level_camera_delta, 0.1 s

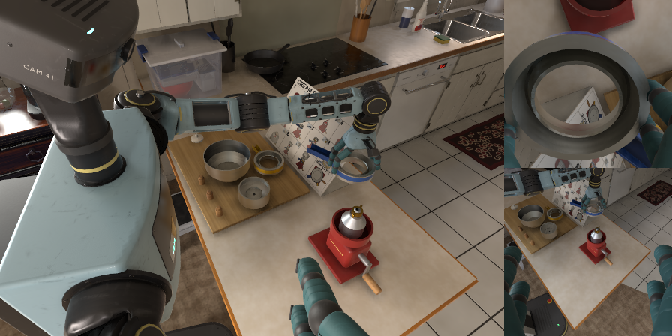R 99 204 72, 23 53 82, 97 -4 -25, 112, tips 19 -66 131, 19 66 131, -19 66 131, -19 -66 131. L 290 609 653, -4 100 0, -99 -4 -11, 112, tips 17 53 132, 19 -76 125, -19 -75 126, -19 54 133. Base. Camera 864, 0 69 72, 100 0 0

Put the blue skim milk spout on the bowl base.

R499500500500500500500 L501493432501481499487t500474501i501522508m499523508r500487502 B500500500
